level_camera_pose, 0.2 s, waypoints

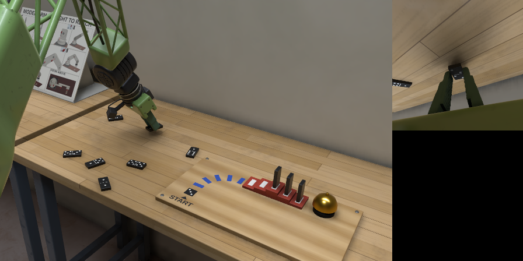R -115 555 1088, 38 87 30, -62 0 78, 23. Base. Camera 579, 1 46 89, 100 -2 0
R471639522538587530438500578023 B500500500

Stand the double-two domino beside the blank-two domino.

R471635522538587530438500578014
